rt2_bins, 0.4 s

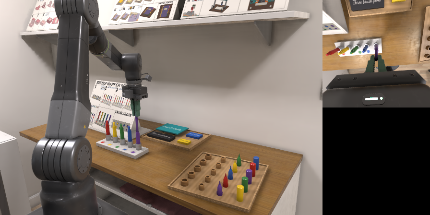R 524 183 195, 0 0 -100, 0 -100 0, 9. Base. Camera -267 -615 529, 74 61 -27, 63 -78 -4

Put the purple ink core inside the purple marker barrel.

0 128 128 119 128 128 128 240 128 128 128
